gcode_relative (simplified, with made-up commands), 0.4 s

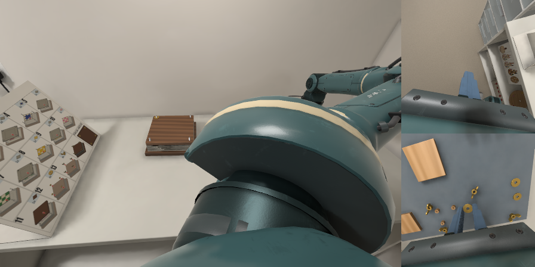R -46 -732 63, 0 0 -100, 49 -87 0, 21. L 428 251 203, 37 -1 -93, -1 -100 0, 0. Base. Head -64 40. Camera 66 -77 515, 33 -69 -64, -90 -43 0

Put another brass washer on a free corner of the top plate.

T1 G91 G1 X63.1 Y37.0 Z20.1 A0.0 B0.0 C0.0 S15.3
